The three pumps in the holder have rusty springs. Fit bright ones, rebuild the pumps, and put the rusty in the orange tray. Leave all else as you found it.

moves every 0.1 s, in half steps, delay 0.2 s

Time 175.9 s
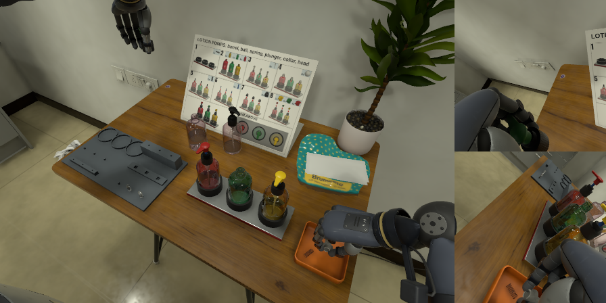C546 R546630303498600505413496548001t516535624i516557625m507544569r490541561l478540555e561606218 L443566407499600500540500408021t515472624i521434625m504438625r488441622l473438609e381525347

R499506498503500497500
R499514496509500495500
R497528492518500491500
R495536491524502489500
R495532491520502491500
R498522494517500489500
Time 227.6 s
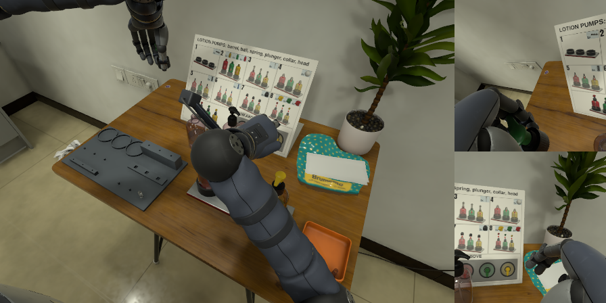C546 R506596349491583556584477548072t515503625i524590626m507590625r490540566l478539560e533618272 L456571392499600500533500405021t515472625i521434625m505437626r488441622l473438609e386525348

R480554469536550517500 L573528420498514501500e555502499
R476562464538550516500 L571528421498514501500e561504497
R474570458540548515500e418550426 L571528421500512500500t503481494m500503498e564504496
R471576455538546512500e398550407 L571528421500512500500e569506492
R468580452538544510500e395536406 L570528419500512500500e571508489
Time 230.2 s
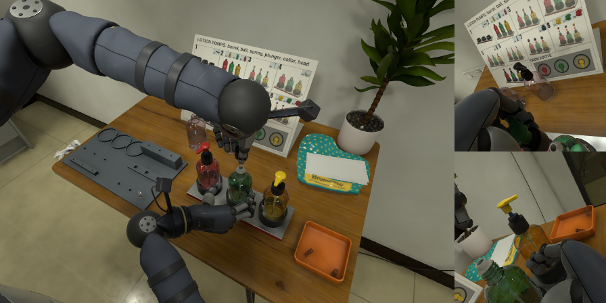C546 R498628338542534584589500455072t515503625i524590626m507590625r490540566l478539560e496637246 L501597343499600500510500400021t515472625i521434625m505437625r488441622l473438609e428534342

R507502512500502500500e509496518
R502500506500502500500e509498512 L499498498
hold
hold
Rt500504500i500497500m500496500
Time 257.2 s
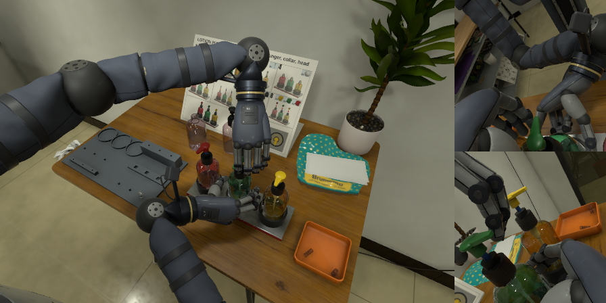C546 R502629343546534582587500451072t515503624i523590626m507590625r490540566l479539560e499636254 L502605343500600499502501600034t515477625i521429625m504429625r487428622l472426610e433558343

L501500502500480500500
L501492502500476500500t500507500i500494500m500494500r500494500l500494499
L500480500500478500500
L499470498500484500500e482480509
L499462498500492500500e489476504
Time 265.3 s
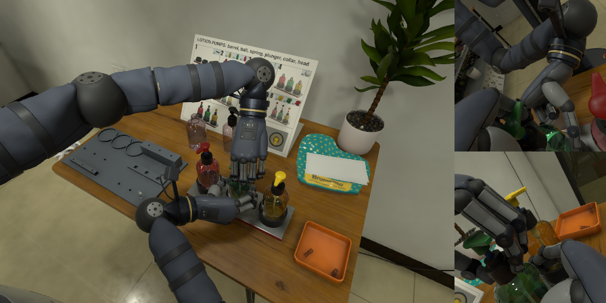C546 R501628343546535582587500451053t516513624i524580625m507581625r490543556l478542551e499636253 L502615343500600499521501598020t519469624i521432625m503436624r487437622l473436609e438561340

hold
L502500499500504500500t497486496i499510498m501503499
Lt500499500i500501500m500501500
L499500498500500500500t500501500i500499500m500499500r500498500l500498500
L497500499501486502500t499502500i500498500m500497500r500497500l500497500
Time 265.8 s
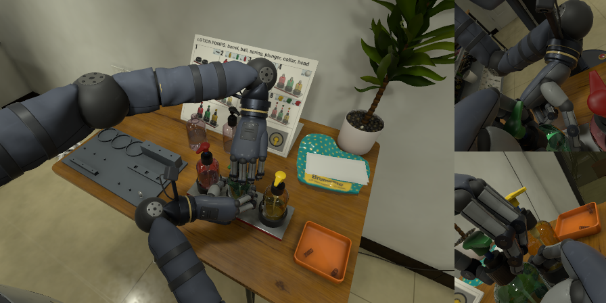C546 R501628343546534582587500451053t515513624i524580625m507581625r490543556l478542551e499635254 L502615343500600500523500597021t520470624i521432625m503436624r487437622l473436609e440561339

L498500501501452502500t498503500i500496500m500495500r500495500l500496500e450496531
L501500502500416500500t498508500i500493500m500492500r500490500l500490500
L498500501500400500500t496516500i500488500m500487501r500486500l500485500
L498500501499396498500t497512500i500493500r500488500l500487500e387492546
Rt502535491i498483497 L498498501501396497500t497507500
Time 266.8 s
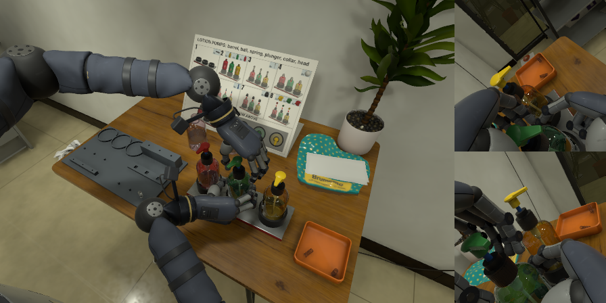C546 R501628343546534582587500451053t514512624i525580625m507581625r490543556l478542551e499635253 L502615344499600500411499545052t515487624i521420625m504420625r487419622l473418609e405555353

L500500500500478500500t500488500i500512500m500512500r500513500l500513500
L501500502500494500500t500490500i500513500m500512500r500513500l500512500
L500500500500502500500i500506500m500505500r500506500l500505500
Lt500504500i500503500m500506500r500505499l500504500
Rt504536491m498481495 Lt501490498i500506498m500501499r500504499l500504500
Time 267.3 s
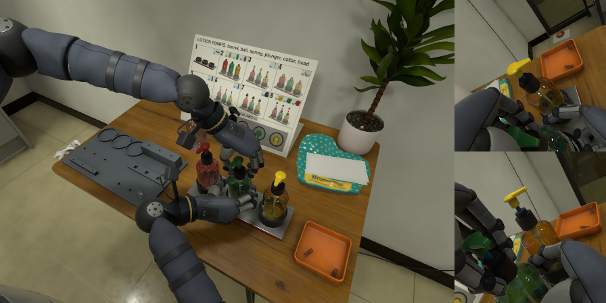C546 R501628343546535582587500451053t514512624i525580625m507581625r490543556l478542551e499635253 L502615343500600500402500518025t515475625i521435626m504436626r487436622l472434609e402543352

Lt502478493i499512496m500504498
Lt503467488i499516494m500506497
L501500502500510500500t503470489i499517494m500507497
L500500500500534500500t503471489i499520493m501510496r500502500l500502500
L500500500500552500500
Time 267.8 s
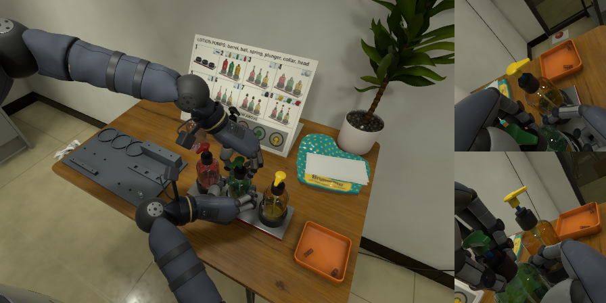C546 R501629343546535582587500451053t516512624i524580625m506580625r490543556l478542551e499635253 L502615343500600500402500520021t515472624i521435626m504437625r487441621l472439609e402544352

L500500500500560500500e525546499
L500500500500560500500
L501500497500560500500t495472489i499522492m500507497
L500500500500560500500
L500502500500562500500t490472489m500504498e555520486
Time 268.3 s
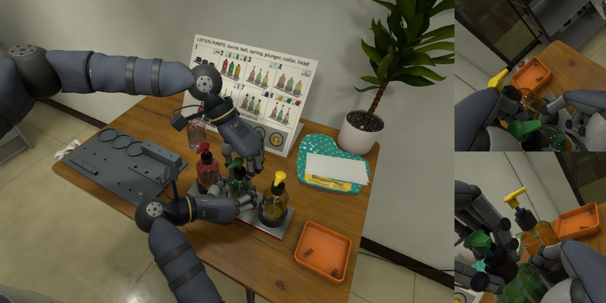C546 R501628342546535582587500451053t516512624i524580625m506580625r490543556l478542551e499636254 L502615343500600500422500562019t524471624i520434626m504440624r487443621l472441609e406555353

Rt501536491m500482497 L500502500500562500500
L499500498500562500500t486474490i502525491
R500500500500500500500 L500500500500498500500t483475490i502526491
hold
Lt481476490m502504498
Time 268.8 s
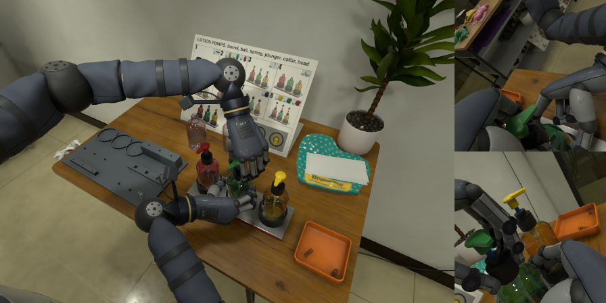C546 R501628342547535581587500450053t517512624i524579625m506580625r490543556l478542551e499635254 L502615343500600500461500592016t527468623i519433626m503441624r487443621l472441609e420561349

Rt499536491
hold
Rt499533492i498486498m500484496 Lt488477491i499523492
Rt499515498i499493499m500493499 L498500501500496500500t493490497i500511497m500502499e496492501
Rt500499500i501500500m500500501 L498500501500490500500t500501500i500499500m500499500
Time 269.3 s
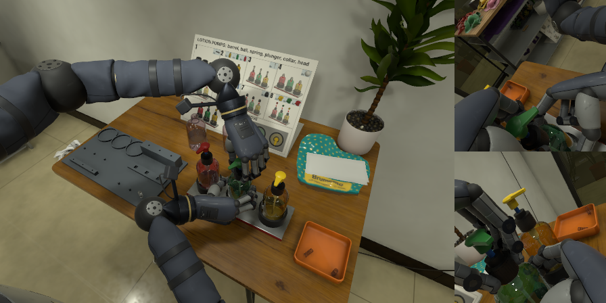C546 R502628342548535581586500449053t517512624i524579625m506580625r490543556l478542551e498635254 L502615343500600500449500586018t524469623i521433626m504439625r487443621l472441609e416561350

Rt500498500i501502500m500501500 L500500500500488500500t499502500i500498500m500498500r500498500l500498500
Rt500498500i500503500m500503500 L500500500500490500500t499502500i500497500m500497500r500496500l500496500
Rt500497500i500504500m500504500 L500500500500494500500t498503500i500496500m500496500r500495500l500495500
Rt500491499i500509500m500509500r500498502l500499501 Lt495509500i500493499m500489500r500485500l499486500
Rt499493500i500508500m500509500r500498506l501498505 Lt493515501i500489499m500483501r500486501l500481500
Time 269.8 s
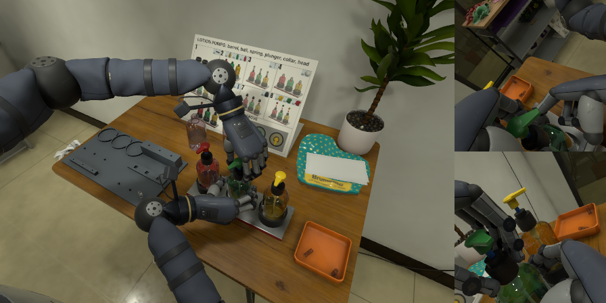C546 R501628342547535581587500450059t516509624i524582625m506583625r490543556l478542551e499635254 L502615344500600500442500581024t525472624i521430626m504437625r487440621l472438609e414560351

Rt499496500i500504500m501504500r500500505l500498504 Lt493512501i500492499r500486500l500484500
Rt499500500r500499503l500500504 Lt495507500m500493500r500490500l501491500
Rr500500502l500499504 Lt497502500
Rt500501500r500500502l501499504
R498498494t500501500r500500502 L499492498t499500500i500501500
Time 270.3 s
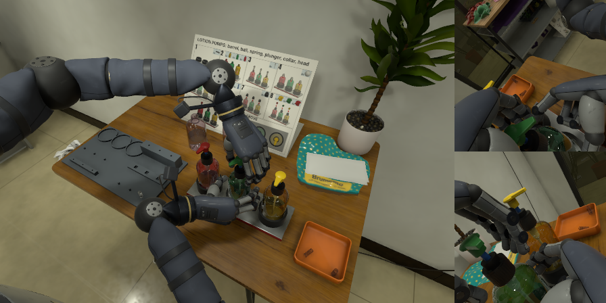C546 R501628342547535581587500450073t515502624i524590625m507590625r490541561l478540556e499636254 L502615344500600500441500581052t517486624i521419625m504420625r487421621l472417609e414560351

R493498488r500500502 L499482498
R483496472r500500502l500500501 L500462500t499500500
R476494458r500500502 L500444500
R469490445 L500432500e497458499
R467486440e492506471 L500428500
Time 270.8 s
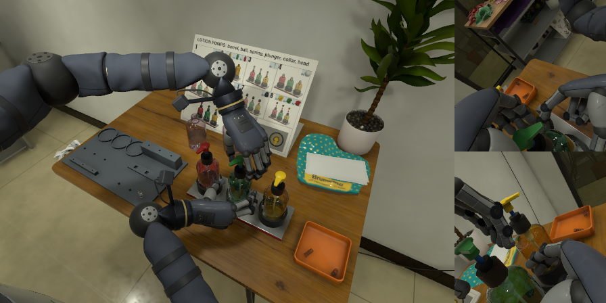C546 R499628338547535581587500450072t515503624i524590625m507590625r490541565l479539559e498636252 L502609344500600500441500581052t515487624i521420625m504420625r487419621l472417609e413558351

R471488449e490502474 L500440500
R481490464e487500475 L501458497
R489494481e488502483 L500480500
hold
L500498500
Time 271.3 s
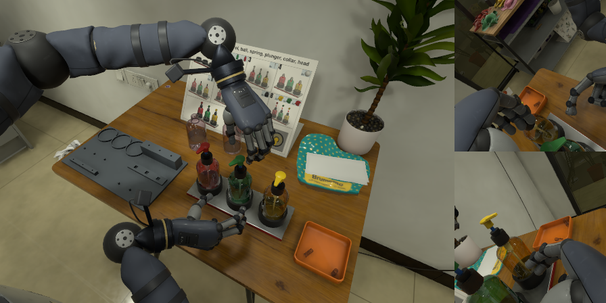C546 R492625326547535581587500450072t515503624i524590625m507590625r490541566l479539560e495638244 L502594343500600500441500581052t515487624i521420625m504420625r487419621l472417609e413548351

hold
hold
B500500493
B500500477
R502500499 L502502499 B500500458
B500500446
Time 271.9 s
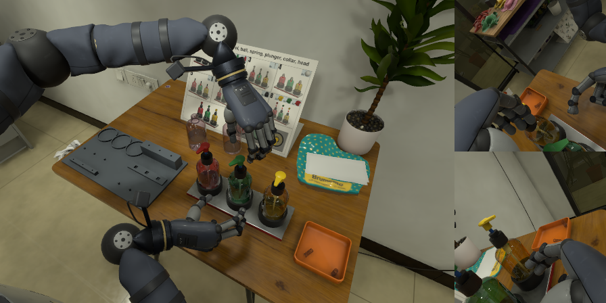C546 R493625325548535581586500449072t515503624i524590625m507590625r490541566l479539560e495638243 L503594343500600500442501582052t515487624i521420625m504420625r487419621l472417609e414548351

L505500498 B500500444
R501500497 B500500451
B501500467
R498500501 B501500486
R498500504 L495500503
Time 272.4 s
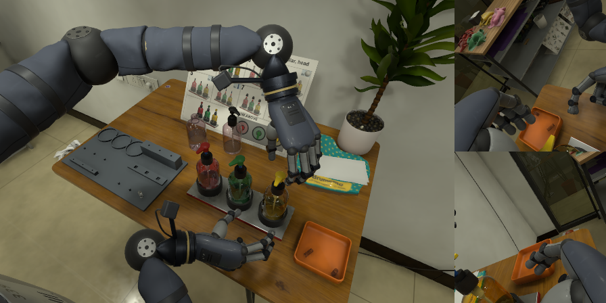C546 R509625313562535571575500434072t515503624i524590625m507590625r490541566l479539560e495638233 L522594328500600500458500591052t515487624i521420625m504420625r487419621l472417609e435548353

hold
hold
hold
R503500501500498500500
R510502508500492500500 L499500503500494500500
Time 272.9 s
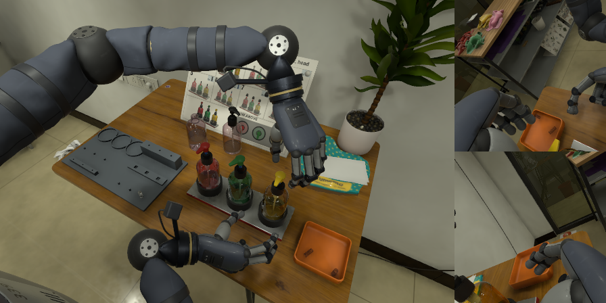C546 R509625312562535570575500434072t515503624i524590625m507590625r490541566l479539560e495638231 L523594328500600500459500591052t515487624i521420625m504420625r487419621l472417609e438548353

R517504515500484500500e511502479 L499500503500486500500
R526506524500472500500e522504463 L499500506500474500500
R533506527500462500500e546502457 L500500507500462500500
R527504521502466499500 L499498510500452500500
R516502511503476501500 L500498512500448500500
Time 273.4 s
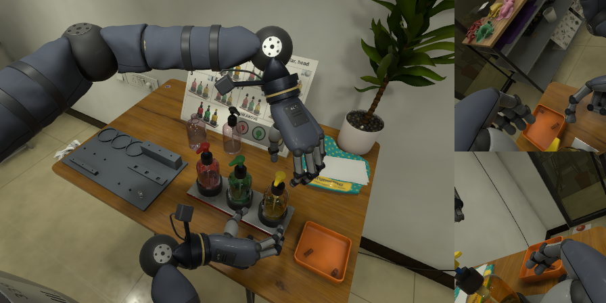C546 R513626317551535579584500446072t515503624i524590625m507590625r490541566l479539560e498638228 L523594329500600500447500585052t515487624i521420625m504420625r487419621l472417609e435547354

R505500504500488500500 L497500511500450500500e465468508
L498498508500456500500e473464503
R500500500500498500500 L499498506500468500500
L500500504500480500500
L501500502500490500500
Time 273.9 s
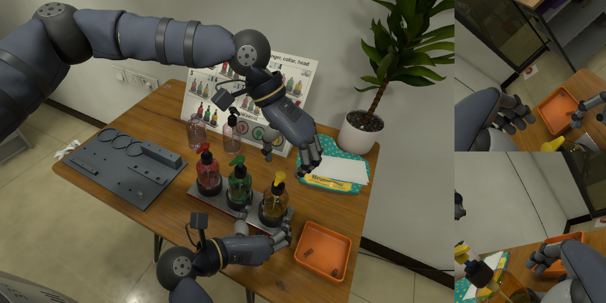C546 R516626319538534586591500459072t515503624i524590625m507590625r490541566l479539560e506638222 L523594332500600500416500554052t515487624i521420625m504420625r487419621l472417609e426540357

hold
hold
R502500503 L500510500
R505502508500502500500 L500522500
R508502516 L500540500
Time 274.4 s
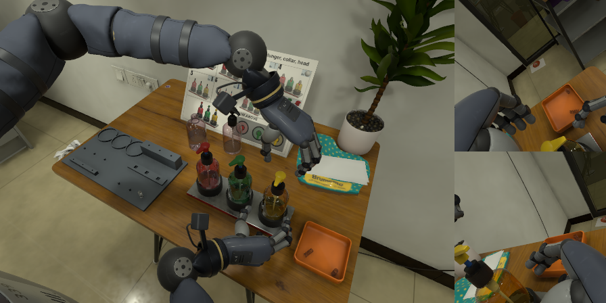C546 R516626320538534586592500460072t515503624i524590625m507590625r490541566l479539560e507638222 L523594332500600500413500549052t515487624i521420625m504420625r487419621l472417609e425538357

R510504524500504500500 L498552501
R515506531500506500500 L497556499e502522503
R516506533500508500500 L500554500e506518501
R516504530500508500500 L500548500
R514504527500508500500 L500544500
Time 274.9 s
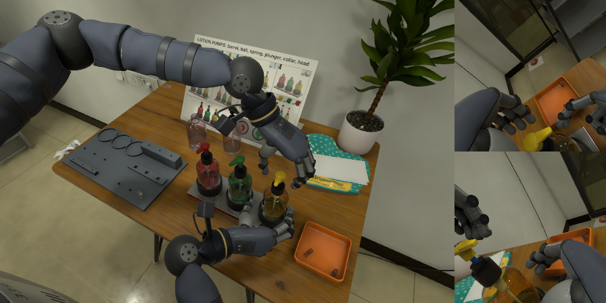C546 R519627326541534585590500456072t515503624i524590625m507590625r490541566l479539560e506638226 L522606332500600500413500549052t515487624i521420625m504420625r487419621l472417609e426543358

R510502520 L500530500
R505502511500502500500 L500518500
R502500503500502500500 L499508498
hold
R500500500 L500500500
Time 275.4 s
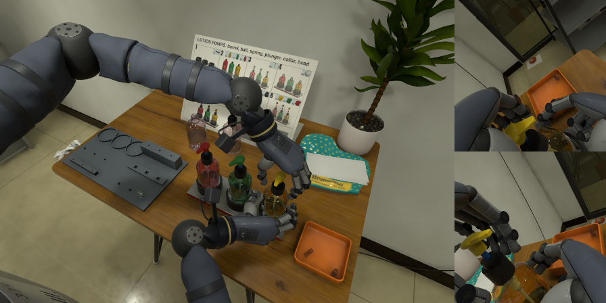C546 R522628331545534582588500452072t515503624i524590625m507590625r490541566l479539560e504637233 L523614332500600500413500549052t515487624i521420625m504420625r487419621l472417609e427548358

Rt500505500i499495500m500496500
Rt500513500i499487500m500488500
Rt500513500i500487500m500488500
Rt500512500i500488500m500488500
Rt500508500i500497500m500498499
Rt501525496i499491499m499491497r500500498l500501498
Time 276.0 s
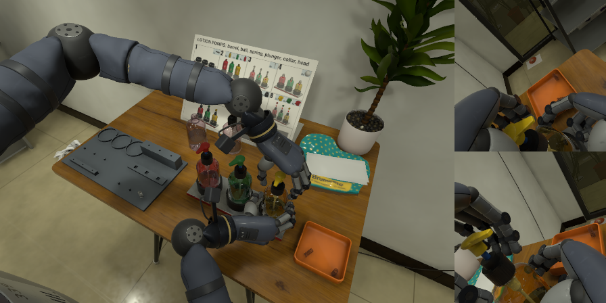C546 R522628331546534582587500451057t515510624i524581625m507582626r490541566l479539560e504637233 L523615332500600500413500549052t515487624i521420625m504420625r487419621l472417609e427548358

Rt503541490i498483497m499484495r500500497l501500497
Rt504544487i498479496m499480494l501501497
Rt504544487i498476495m499478494r500500497l501501497
Rr500500497
Rl500500498
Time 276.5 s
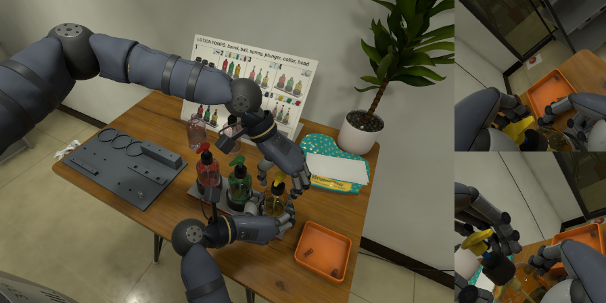C546 R522628331546534582587500451054t515512624i524581626m506581625r490541563l479539557e504637233 L523615332500600500413500549052t515487624i521420625m504420625r487419621l472417609e427548358

Rr500500497l500500498
hold
Rm500478494r500501497l500501498
hold
Lt500496500i500504500m500504500r500504500l500503500
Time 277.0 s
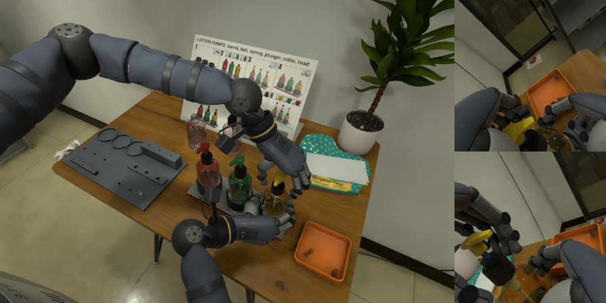C546 R522628331546534582587500451054t515512625i524580626m506581625r490541558l479540553e504637233 L523615332500600500413500549052t515487624i521420625m504420625r487419621l472417609e427548358

Rr499501499l500501498 Lt500488500i500512500m500512500r500512500l500511500
Lt500488500i500512500r500512500l500511500
Lt500489500i500512500m500512500r500512500l500510500
Lt500490500i500508500m500510500r500510500l500511500
Lt500497500m500505500r500505500l500505500
L500500500500496500500t500499500i500502500m501500500r501506500l500507500
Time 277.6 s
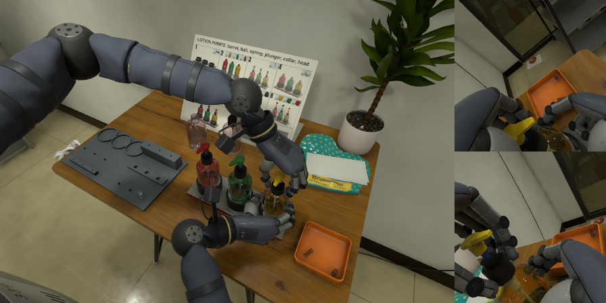C546 R522628331546534582587500451054t515512625i524580626m506581625r490542556l478542551e504637233 L523615332500600500413500549028t515475625i521433625m504432625r487432622l472429610e427548358

L500500500500476500500t501487496i500507497m501502498e503458493
L500500500500454500500t502475492i499513496m500505498r500503500
L499500498500444500500t504468488i499517494m500509497
L499498498500446500500t505470488
L500498500500448500500t508470488i499518494m501511496r500502500l500502500e521440473
